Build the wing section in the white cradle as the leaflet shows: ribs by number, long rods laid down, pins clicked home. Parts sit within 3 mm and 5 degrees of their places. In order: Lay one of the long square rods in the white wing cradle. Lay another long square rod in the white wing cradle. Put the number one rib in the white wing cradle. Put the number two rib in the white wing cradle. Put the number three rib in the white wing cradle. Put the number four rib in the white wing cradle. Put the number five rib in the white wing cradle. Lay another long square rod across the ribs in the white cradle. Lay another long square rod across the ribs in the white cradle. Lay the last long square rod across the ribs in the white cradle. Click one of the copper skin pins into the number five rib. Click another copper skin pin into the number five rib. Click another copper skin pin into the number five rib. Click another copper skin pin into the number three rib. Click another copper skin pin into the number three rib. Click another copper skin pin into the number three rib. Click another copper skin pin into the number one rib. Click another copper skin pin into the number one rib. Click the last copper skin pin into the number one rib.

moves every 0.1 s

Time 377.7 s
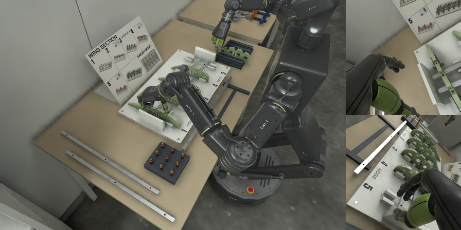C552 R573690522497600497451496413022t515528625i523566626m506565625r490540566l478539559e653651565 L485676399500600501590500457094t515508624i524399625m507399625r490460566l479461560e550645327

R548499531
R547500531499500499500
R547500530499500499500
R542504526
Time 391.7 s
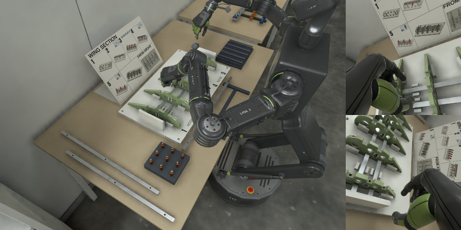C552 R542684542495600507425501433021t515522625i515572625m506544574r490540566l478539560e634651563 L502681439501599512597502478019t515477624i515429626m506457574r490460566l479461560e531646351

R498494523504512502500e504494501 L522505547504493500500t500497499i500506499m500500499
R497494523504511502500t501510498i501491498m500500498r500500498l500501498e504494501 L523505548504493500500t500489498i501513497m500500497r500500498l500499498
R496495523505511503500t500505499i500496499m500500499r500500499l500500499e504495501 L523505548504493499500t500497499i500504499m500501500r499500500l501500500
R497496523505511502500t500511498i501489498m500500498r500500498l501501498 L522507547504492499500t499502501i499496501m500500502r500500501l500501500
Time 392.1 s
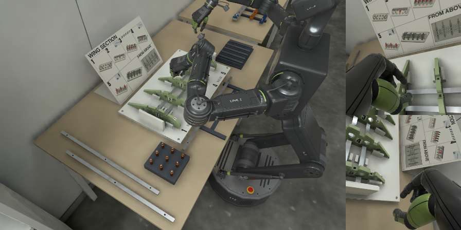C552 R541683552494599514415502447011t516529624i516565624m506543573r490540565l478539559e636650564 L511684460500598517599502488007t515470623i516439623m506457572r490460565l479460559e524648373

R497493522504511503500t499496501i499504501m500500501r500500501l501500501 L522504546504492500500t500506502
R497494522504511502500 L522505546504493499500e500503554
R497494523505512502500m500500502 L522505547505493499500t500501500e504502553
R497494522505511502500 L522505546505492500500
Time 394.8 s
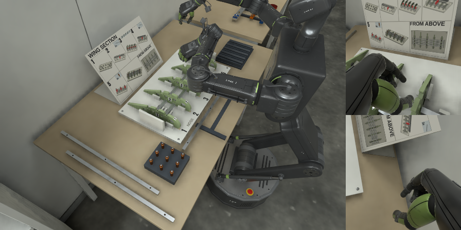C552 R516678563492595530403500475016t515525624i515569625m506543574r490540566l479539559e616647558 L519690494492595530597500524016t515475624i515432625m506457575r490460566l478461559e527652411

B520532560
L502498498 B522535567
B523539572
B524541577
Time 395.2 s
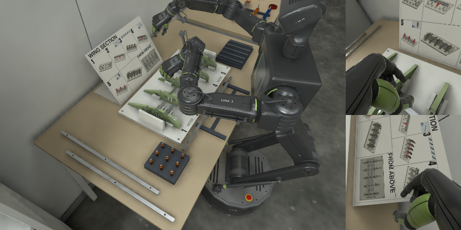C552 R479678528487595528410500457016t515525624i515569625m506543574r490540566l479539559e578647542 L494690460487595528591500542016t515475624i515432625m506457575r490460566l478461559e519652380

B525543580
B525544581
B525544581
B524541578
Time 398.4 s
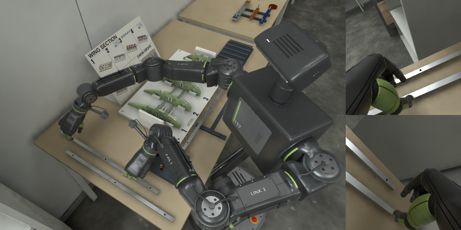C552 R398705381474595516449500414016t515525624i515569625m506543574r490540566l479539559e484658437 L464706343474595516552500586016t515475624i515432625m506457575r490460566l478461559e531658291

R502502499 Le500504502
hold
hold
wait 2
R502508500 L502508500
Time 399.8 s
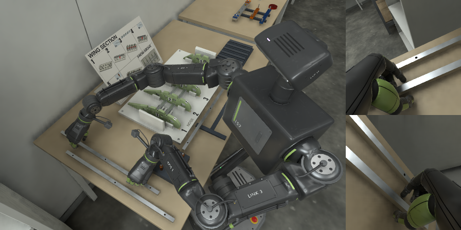C552 R398722381474595516448500414016t515525624i515569625m506543574r490540566l479539559e485665435 L464722343474595516552500586016t515475624i515432625m506457575r490460566l478461559e533669293

hold
hold
Rt501506500i500496500 Lt500495500i500505500
hold
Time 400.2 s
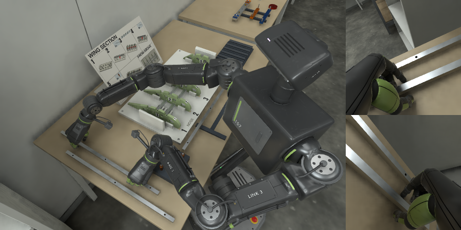C552 R398722381474595516448500414014t515527625i515567625m506543574r490540566l479539559e485665435 L464722343474595516552500586014t515474624i515434625m506457575r490460566l478461559e533670293

Rt501506500i500496500 Li500505500
Rt500505500i500496500 Lt500496500i501505500
Rt500505500i500496500 Lt500496500i501505500
Rt500506499i500496500 Lt500496500i500501500
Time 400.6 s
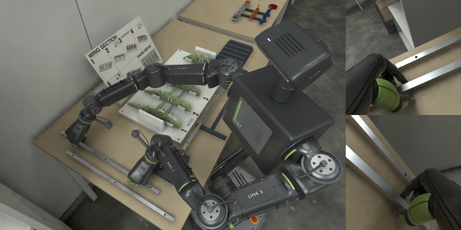C552 R398722381474595516449500414006t514532625i515563625m506543574r490540566l479539559e485665435 L464722343474595516552500586007t515470625i516439626m506457575r490460566l478461559e533670293

Rt501506500i501495500 Lt500495500
Rt501505500i501495500 Lt499495500i499498500
Rt500499500i500496500 Lt500494500
Rt501507497i501492497m500500499r500500499l500500499 Lt499494500
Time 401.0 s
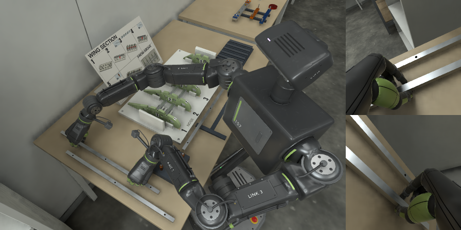C552 R398722381473595515449499414003t515534625i515561626m506543574r490540566l479539559e485665435 L464722343474595516552500586004t516466625i515437626m506456575r490460566l478461559e533670293

Rt502516494i503484494m500500497r500500497l500500497 Lt499494500
Rt503522491i504479491 Lt500495498i501505499m500500499
Rt502518493i503483493m500500497r500500497l501500497 Lt501487495i502513496m500500497r500500498l501499498
Rt502519492i503481492m500500497r500500497l501501498 Lt502480492i504520493r500500497
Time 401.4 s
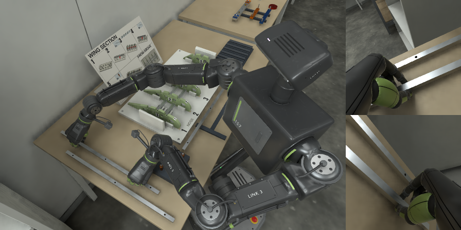C552 R398722381473595515448500414000t515537624i516560625m506544570r490540562l479540556e485665435 L464722343474595516552500586000t516463624i516439625m506456572r490460564l479461558e533670293

Rt502520493i503480492m500500497l501501498 Lt502478491i504521492m500500497l501499497
Rm500500497r500500497l500500498 Lm500500497r500500497
R502496500m500500497l500500498 L501496499m500500497r500500497l500500498
R502490500t502520492m500500497r500501497l500500498 L501490500m500500497r500500497l500500498
R501481499t502516494i503483494m500500497l500501498 L500481500m500500497r500500497l500500498
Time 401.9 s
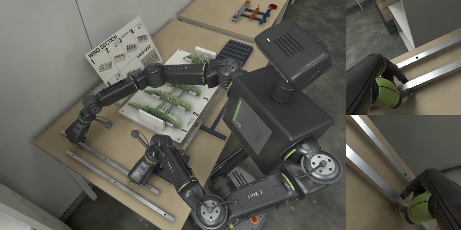C552 R398721381474595516448500414000t515537624i516560625m506544567r490540559l479540553e485665435 L464721343474595516551500586000t517463624i518440626m506456569r490460561l479460555e533669293

R502472499t501514495i502485495m500500497r500501498 L501473500
R503465499t501512496i501486495r500501498l500501499 L502466500m500500497r500499497l500499498
R502458499t502514495i502484494m500501498l500501499 L502459500e495477498
R504454500500501500500t502516494i503482493r499501499e498479504 L502455500m500500497l500499498e494465497
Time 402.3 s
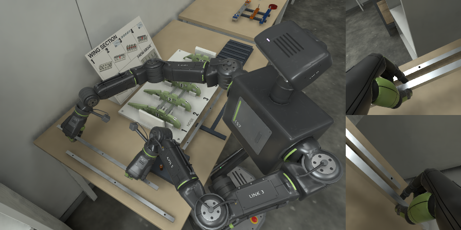C552 R398708381473595516448500414001t515537624i516560625m506544564r490542556l478541551e485659437 L464708343474595516552500586000t517463624i518440626m506456565r490459558l479459553e532663292

R508453503500502500500t502514495i503484494r499501499e500478509 L504453499500502500500m500499498r499499498e496463495
R517461509500505500500t502512496i502486495 L509460499500505500500e500465490
R528474515500508500500t502515494i503485494 L515474498500509500500e504475484
R532487517500509500500t502517493i503483493r500501500 L517486497500510500500e506486482
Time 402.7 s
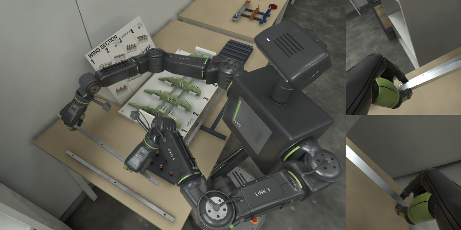C552 R403693384474595517444500417001t515536624i516560625m506545563r490542556l478542551e487652446 L466693343474595517556500583000t516463624i518440626m506455563r490458556l478459551e532649287

R527494513500508500500t502519492i503481492 L514494498500508500500
R518498508500506499500i502480492 L509498498501505500500
R508498503i503480492 L504499499501503500500
Rt503519493 Lt502480492i501521491m500500499r500499500l500499499
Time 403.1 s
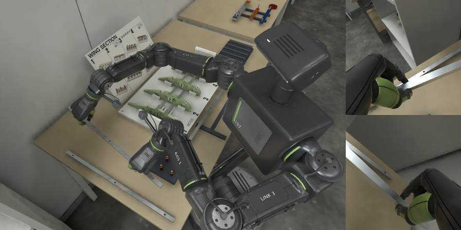C552 R412691390476595519436499424001t515537624i516560625m506545563r490543556l478542551e491652454 L471691342476595520564500577000t517463624i518440626m506455563r490458556l478459551e534648283

hold
R502498499
R510498504501502500500 L506498499500502500500
R524498511501506500500 L512498498500507500500
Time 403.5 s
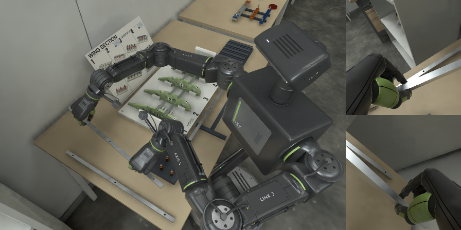C552 R413692390477595520435500424001t516537624i518560625m506545563r490543556l478542551e491652455 L472691342477595520565500576000t516463624i515440625m507455562r490457556l478458551e534648282

R538498518500511500500 L518498497500511500500
R548497521500514501500 L522499497500513501500
R552498523500514500500e526494532 L523499498500514501500
R552499524500515500500e526493528 L521499499500515500500
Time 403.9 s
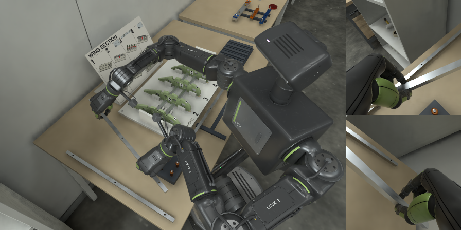C552 R432691400480595524422499437001t516537624i518560625m506545563r490543556l478542551e501651468 L480691341480595524578500563000t516463624i515440625m507455562r490457556l478458550e538648274

R548499526501515499500 L515499503500515500500
R541499529501515499500 L507500508500515500500
R532499534500515499500 L498500515500515500500
R524498539500516499500 L488499521500515500500
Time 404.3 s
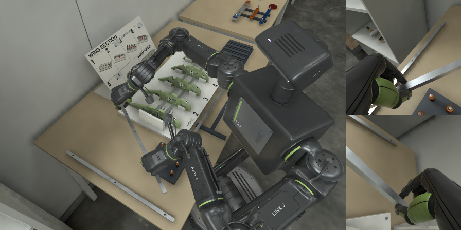C552 R448691410485595527412499453001t516537624i518560625m506545563r490543556l478542551e512648479 L484692344485595527589500546000t516463624i515440625m507455562r490457556l478458550e541649270

R516498543500516500500 L479498527500515500500e489497517
R510498545501515500500 L472498531500515500500
R507498545501514499500t503519493 L470498533500515500500
R506498542501514499500 L470498533501514501500
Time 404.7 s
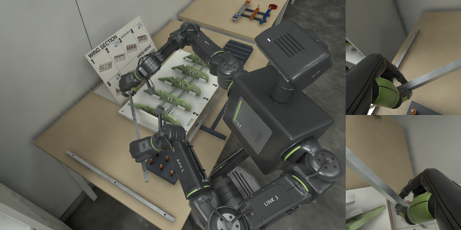C552 R454691432493595530403500477001t516537624i518560625m506545563r490543556l478542551e525646486 L472692358494595530597499522000t516463624i515440625m507455562r490457556l478458550e535648280

R506498536501512500500 L474498529501512501500
R505498527500509500500 L481498522500509501500
R504498516500506500500 L488498513500505501500
R503498507 L495498505
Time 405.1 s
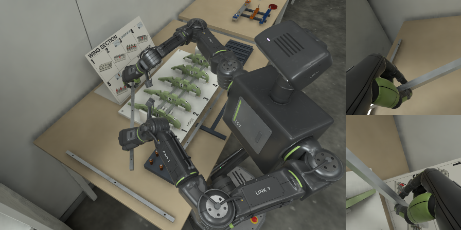C552 R456691444497595531400500491001t517537624i518560625m506545563r490543556l478542551e532644489 L463692369498595531600500508000t516463624i515440625m507455562r490457556l478458550e531650289

hold
R501498499
hold
R501498500 B500500497
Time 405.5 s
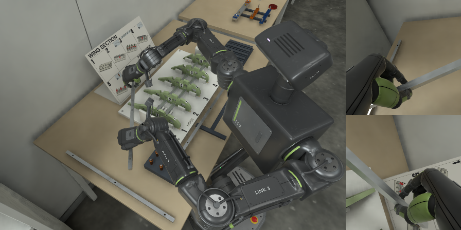C552 R456691444498595531400500492001t517537624i518560625m506545563r490543556l478542551e532644489 L463692369497595531600500508000t516463624i515440625m507455562r490457556l478458550e531650290

B500500488
B500500475
B500499461
B499499449
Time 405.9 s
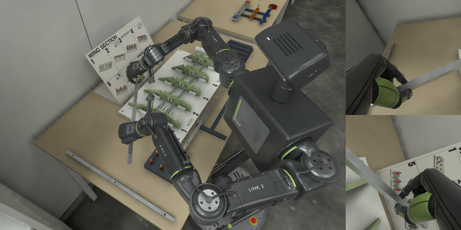C552 R461691453500595532400500498001t517537624i519560625m506545563r490543556l478542551e540644493 L463692378500595531600500501000t516463624i515440625m507455562r490457556l478458550e525650294

B499499440
B499499433
B499499427
B499499423
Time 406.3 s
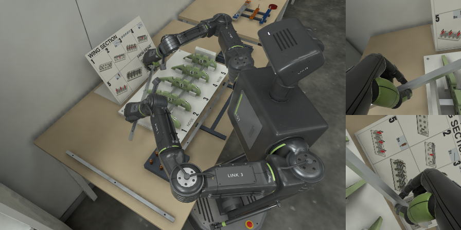C552 R480691478506595531402500518001t517537624i519560625m506545563r490543556l478542551e566644502 L467692404506595531598500482000t516463624i515440625m507455562r490457556l478458550e512650309

B500499424
B500499426
B499499432
B499499440
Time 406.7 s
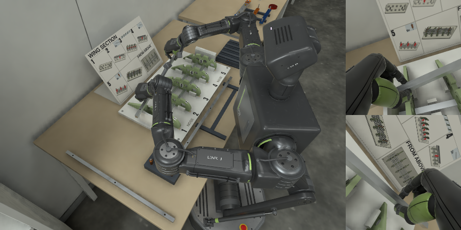C552 R507691501513595529408500539001t517537624i519560625m506545563r490543556l478542551e595644505 L478692431512595529592500461000t516463624i515440625m507455562r490457556l478458550e501650329

B500499450
B500500461
B499500473
B500500486
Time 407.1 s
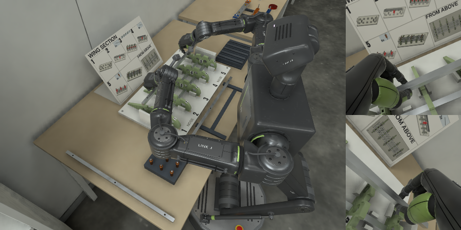C552 R522691510516595527413500550001t517537624i519560625m506545563r490543556l478542551e612644504 L486692444515595527587500450000t516463624i515440625m507455562r490457556l478458550e497650340

hold
hold
hold
Rt503519492i501479491
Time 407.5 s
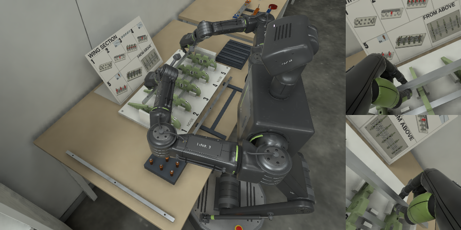C552 R524691511516595527414500551001t517537624i519560625m506545563r490543556l478542551e612644504 L487692445516595527586500449000t516463624i516440625m507455562r490457556l478458550e496650341

hold
hold
hold
R500508495 L500509495
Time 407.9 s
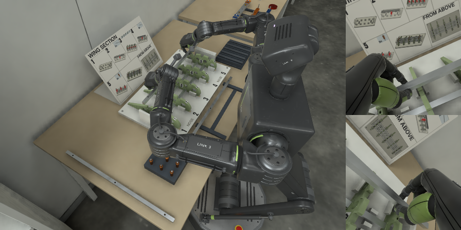C552 R524692511516595527414500551001t517537624i517560625m506545563r490543556l478542551e613644504 L487692445516595527586500449000t516463624i516440625m507455562r490457556l478458550e496650341

R500518492 L500519492
R500524493 L500524492
R501523496 L501522495
R501518498 L501518497
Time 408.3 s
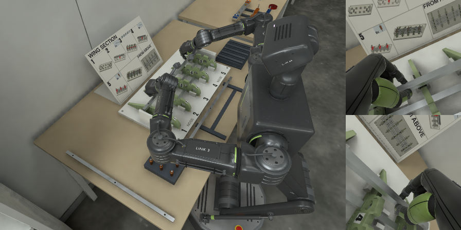C552 R524702508516595527414500551001t517537624i517560625m506545563r490543556l478542551e611644504 L487702443516595527586500449000t516463624i516440625m507455562r490457556l478458550e496656339

R501511499 L501511499
R501508499 L501508499
R501506499 L501507498
R501503499i502480492
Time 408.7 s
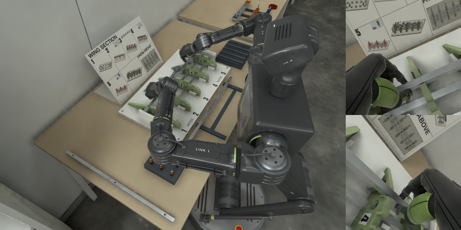C552 R524706508516595527414500551001t517536624i517559625m506545563r490543556l478542551e610645504 L487706443516595527586500449000t516463624i516440625m507455562r490457556l478458550e496658339

R501500499
hold
hold
Rt502510497i501490497 L501500499t501490497i502511496
Rt500499500i500499500 Lt501500500i500501500
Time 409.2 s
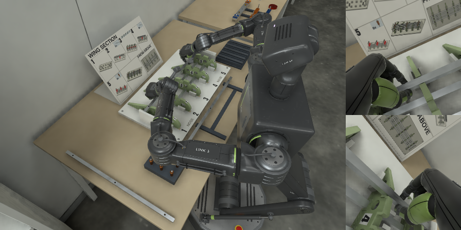C552 R524706508516595527414500550001t516536624i516559625m506545563r490543556l478542551e610645504 L487706443516595527586500449001t516463624i516440625m507455562r490457556l478458550e497659339

Rt500498500i500502500 Lt500502500i500498500
Rt500496500i500504500 Lt500504500i499496500
Lt499507500i499495500m500500502r500501502l500501501
Lt499507500i499495500m500503504r500503503l501503503
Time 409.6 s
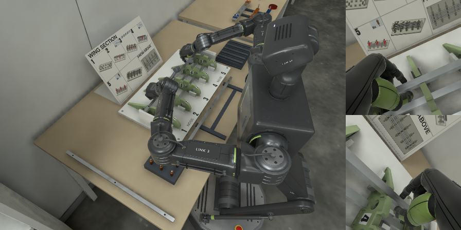C552 R524706508516595527414500551008t516532624i516564625m506545563r490543556l478542551e610645504 L487707443516595527586500449009t516469625i515435625m507455564r490458557l478459551e497659339

Rt500497500m500499505r500498503l500498504 Lt499504500i500499500m500501507r500502506l500502504
Rt499497500i499501500m500499504r500497504l500499503 Lm500500504l501501506
R500493498m500499508r500498506l501498506 L501494499m500500503r500500503
R500482498l501499504 L500486499m500499504r500500502l501500504e499490501
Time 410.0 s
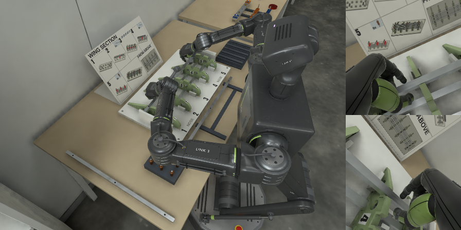C552 R524704508516595527414500551010t515529624i515565625m506543569r490540561l478539556e610645504 L487705443516595527586500449012t515472625i515434625m507457569r490460563l479460557e497659339

R496469495500498500500m500501504l500500503 L500476497r500500502e498485500
R488461489500496500500m500500502r500500502l500500502 L500468494500499500500m500499504r500500502e498482500
R476466479500492500500m500500502r500500502e477506505 L499468488500495500500r500500502e497482494
R464480471500488500500m500500502r500500502 L495473478500490500500r500500502e496484488
